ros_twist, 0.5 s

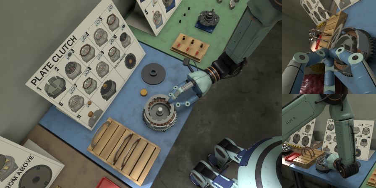R 369 110 102, 17 96 -21, -6 -20 -98, 0, tips 0 -8 147, 6 4 146, -5 5 146. Base. Camera 219 334 747, 34 -22 -91, -64 -77 -6

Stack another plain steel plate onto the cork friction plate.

twist: {linear: {x: -0.001, y: 0.001, z: -0.033}, angular: {x: -0.02, y: 0.02, z: 0.02}}
gripper: {position: 0.003}
thumb: {thumb_x: 0.000, thumb_y: 0.000, thumb_z: 0.000}
index: {index_x: 0.000, index_y: 0.000, index_z: 0.000}
middle: {middle_x: 0.000, middle_y: 0.000, middle_z: 0.000}
cmd_vel: {linear: {x: 0.000, y: 0.000}, angular: {z: 0.000}}
